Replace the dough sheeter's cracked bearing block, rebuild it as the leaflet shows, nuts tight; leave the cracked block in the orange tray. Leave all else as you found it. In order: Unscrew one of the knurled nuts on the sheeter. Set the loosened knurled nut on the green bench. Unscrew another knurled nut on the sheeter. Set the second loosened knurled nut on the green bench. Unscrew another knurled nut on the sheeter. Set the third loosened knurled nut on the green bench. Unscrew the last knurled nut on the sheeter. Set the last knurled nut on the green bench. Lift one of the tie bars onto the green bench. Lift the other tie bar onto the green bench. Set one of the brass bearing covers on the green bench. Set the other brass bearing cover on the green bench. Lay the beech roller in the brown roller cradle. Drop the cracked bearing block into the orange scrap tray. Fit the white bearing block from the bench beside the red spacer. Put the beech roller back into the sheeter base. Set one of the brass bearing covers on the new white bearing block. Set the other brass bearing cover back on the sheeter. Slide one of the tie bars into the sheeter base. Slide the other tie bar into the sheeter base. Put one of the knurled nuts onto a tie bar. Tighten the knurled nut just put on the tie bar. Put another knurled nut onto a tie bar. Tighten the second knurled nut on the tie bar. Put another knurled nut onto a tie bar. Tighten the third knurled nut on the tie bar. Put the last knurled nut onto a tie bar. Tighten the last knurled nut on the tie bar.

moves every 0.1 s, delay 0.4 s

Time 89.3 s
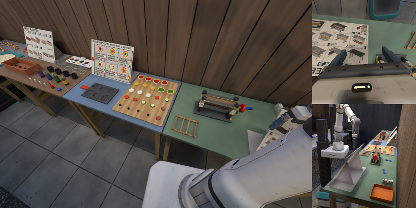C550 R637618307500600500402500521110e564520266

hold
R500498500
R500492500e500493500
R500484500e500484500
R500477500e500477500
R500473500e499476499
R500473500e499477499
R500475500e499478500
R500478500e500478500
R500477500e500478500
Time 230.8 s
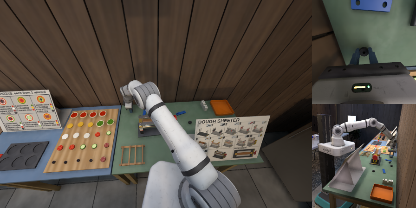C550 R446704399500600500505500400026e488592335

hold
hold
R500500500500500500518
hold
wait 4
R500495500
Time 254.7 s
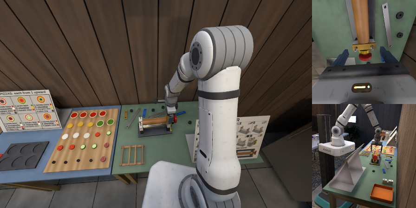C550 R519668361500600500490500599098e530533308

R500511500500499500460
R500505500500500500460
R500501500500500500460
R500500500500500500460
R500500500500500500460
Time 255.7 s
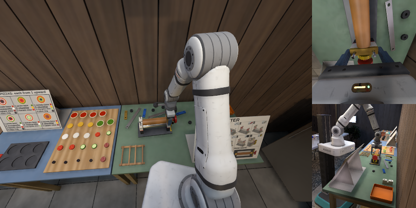C550 R519677361500600500489500599084e529538314

R502465500
R510469503500501500500
R520479507500502500500
R535498511500504500500
R546516515500507500500
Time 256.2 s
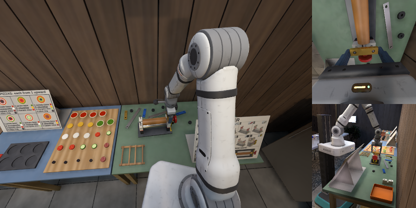C550 R520667361500600500489500599084e531533307

R551533517500511500500
R550542517500514499500
R542552514500518499500
R532558511500521499500
R520560507500523500500
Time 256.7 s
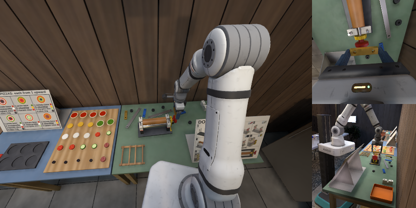C550 R537668366499600500499500600084e539535311

R511555504501521500500
R504542501501516499500
R500527500501510499500
R499516500
R499511499
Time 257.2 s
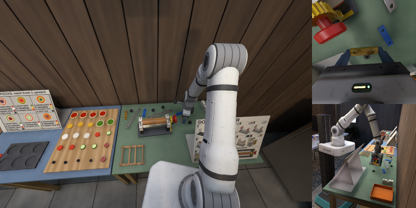C550 R552695371500600499533501595084e548553330

hold
hold
R500500500
hold
hold
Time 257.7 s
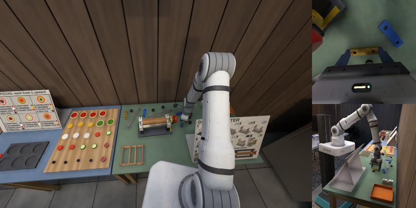C550 R552705371500600500541500591084e548560335

R500500500500500500514
hold
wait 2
R500500500
hold
R500496500
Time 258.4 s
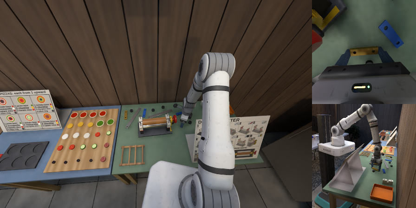C550 R552705371500600500541500591088e549560336

R500489500
R500479500500497500500
R499470499500493500500
R495459499500489500500
R491449497500485500500
R483443496500482500500
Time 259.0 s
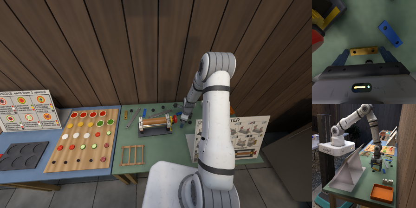C550 R552702372500600500541500591098e548557334

R475444493500481500500
R465450491499483500462
R456458487499485500500
R448468486499487500500
R442478485500490500500
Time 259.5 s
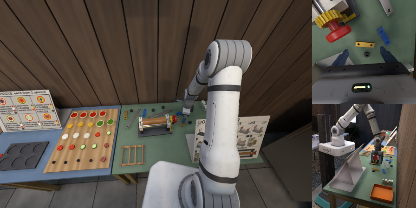C550 R547679370500600501518499598098e543540318

R440487485500493500500
R440494485500495501500
R447502487499496501500
R457512490499497501500
R472518494
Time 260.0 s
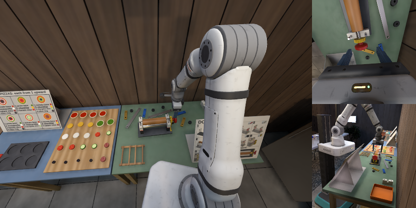C550 R523662364501600501495499600067e531531304

R486519496
R495514498
hold
hold
hold
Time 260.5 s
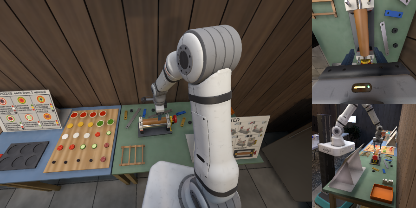C550 R501665359500600500489500599060e521534306

hold
hold
R500509500
R500518500
R500527500
R500528500
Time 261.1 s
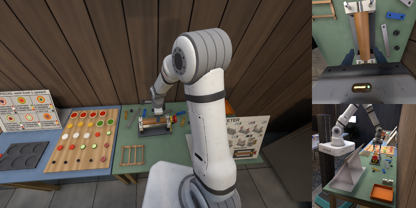C550 R501668359500600500489500599060e521535307

R500525499
R500519500501499500460
R500510500501499500460
R500503500500500500460
R500500500500500500460
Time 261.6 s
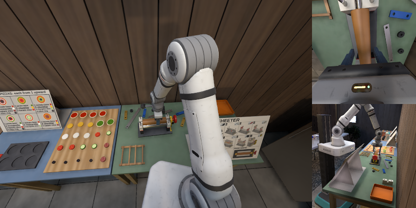C550 R501679358500600500490500599060e518541314

R500500500500500500490
R500500500500500500490
R500498500500500500490
R500491500
R500482500
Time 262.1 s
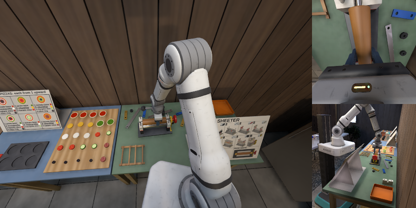C550 R501682359500600500489500599043e517543316

R500472499
R500465499
R500463500
R500464500
R500469499500497500500
R498473498500493500500
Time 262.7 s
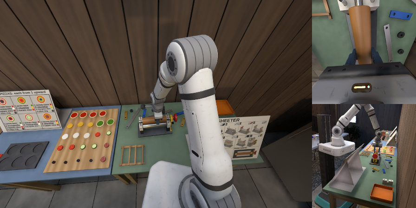C550 R501675358500600500489500599043e519537310

R492476493500484500500
R484478485500477499500
R471485473500470499500
R461493464500467500500
R455498458499464500500
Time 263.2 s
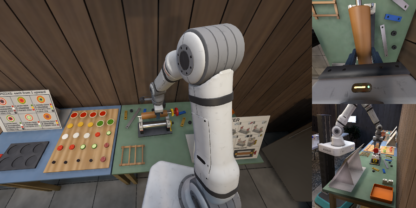C550 R500659358500600500482500598043e523530300

R453499457499463500500
R452501456499463500500
R452505457500463501500
R453513458500464501500
R455522459500466500500
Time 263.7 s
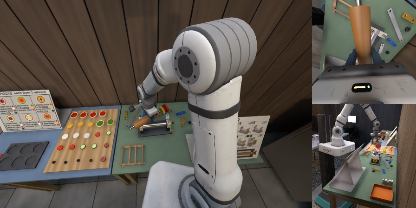C550 R483654342501600500433500574043e516527289

R460535464499470500500
R466545470499475500500
R475554477499481500500
R482558483500486501500
R490555490500492501500
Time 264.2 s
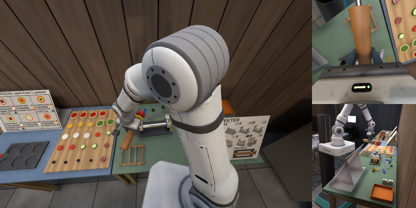C550 R462659324500600501404500527043e506528284

R496547495500496501500
R499532498
R500518499
R499506500
hold
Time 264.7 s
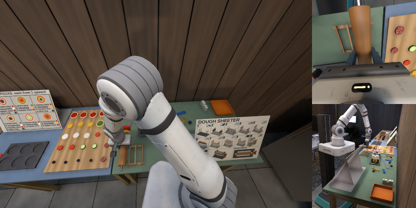C550 R450685313500600500400500495043e485543290

hold
hold
hold
R500505501
R500510501
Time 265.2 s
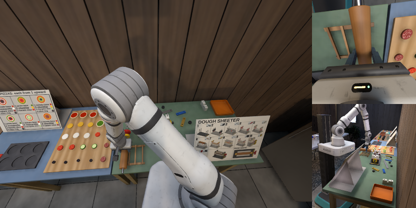C550 R449694312500600500400500494043e479549293

R500514501
R500512501
R500509500
R500504500
R500501500
hold
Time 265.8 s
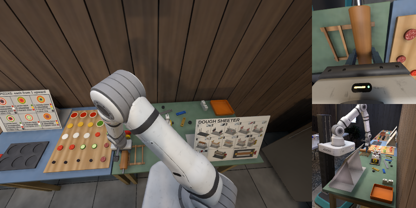C550 R449699313500600500400500494043e477552295

hold
R500501500500500500517
hold
hold
hold
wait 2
